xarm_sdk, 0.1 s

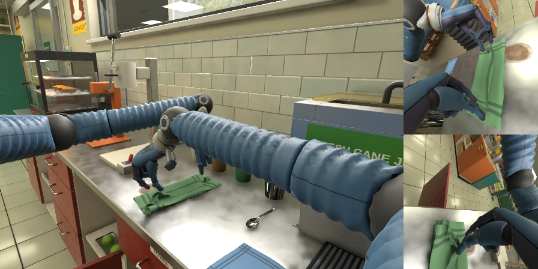R 570 384 955, 27 16 -95, -61 79 -4, 11, tips 16 22 145, 15 62 142, 6 34 76, -9 31 70. L 770 382 952, 9 -3 -100, 69 72 4, 11, tips 16 -22 145, 15 -61 142, 6 -33 78, -9 -31 70. Camera 224 -176 1301, 67 69 -27, 72 -70 1
right.set_servo_cartesian([569.6, 384.0, 955.5, -177.5, 18.1, -141.7])
right.set_gripper_position(80)
right.move_thumb(16.5, 22.0, 144.9)
right.move_index(14.7, 61.6, 142.3)
right.move_middle(6.2, 34.4, 76.3)
right.move_ring(-8.9, 31.4, 70.3)
left.set_servo_cartesian([770.4, 382.0, 952.1, 177.6, 4.8, 136.2])
left.set_gripper_position(80)
left.move_thumb(16.2, -21.6, 144.5)
left.move_index(15.3, -61.4, 142.0)
left.move_middle(6.1, -33.5, 77.7)
left.move_ring(-8.9, -31.4, 70.4)

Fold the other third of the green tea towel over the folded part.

right.set_servo_cartesian([575.0, 374.2, 964.8, -177.6, 18.3, -146.3])
right.set_gripper_position(79)
right.move_thumb(15.1, 22.0, 144.8)
right.move_index(14.5, 61.3, 142.4)
right.move_middle(7.0, 34.8, 78.8)
right.move_ring(-8.9, 31.4, 70.4)
left.set_servo_cartesian([762.9, 371.5, 962.9, 177.7, 4.8, 137.2])
left.set_gripper_position(81)
left.move_thumb(15.3, -21.6, 144.5)
left.move_index(15.2, -61.1, 141.8)
left.move_middle(6.3, -33.6, 79.8)
left.move_ring(-8.9, -31.5, 70.2)
